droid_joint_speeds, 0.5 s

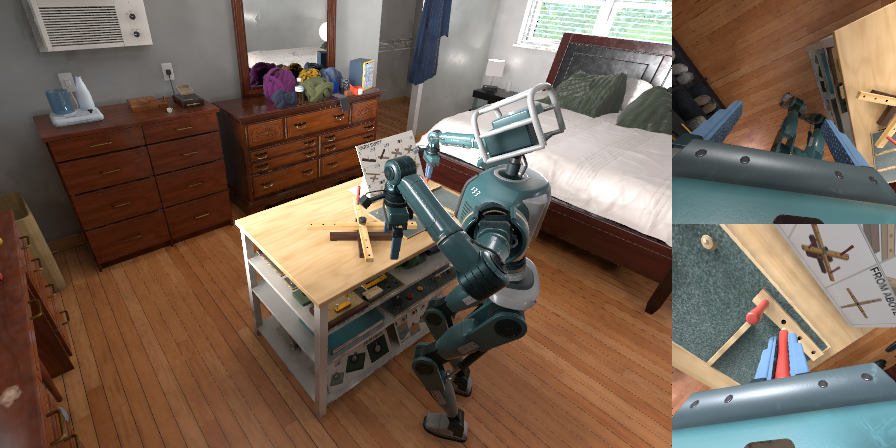R joints 81 91 -91 74 -87 81 -47, 344 -647 117, 1 0 -100, 49 -87 0, 13. L joints 167 76 -132 112 -61 115 -121, 309 382 387, 0 0 -100, 39 -92 0, 110. Torso joints 378. Base. Camera 163 1202 978, 29 -78 -55, -93 -36 3

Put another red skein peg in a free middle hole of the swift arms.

[0.18, 0.05, 0.37, 0.43, -0.10, 0.54, 0.38, 1.00, 0.00, 0.00, 0.00, 0.00, 0.00, 0.00, 0.00, 0.00, 0.000, 0.000, 0.000, 0.000]
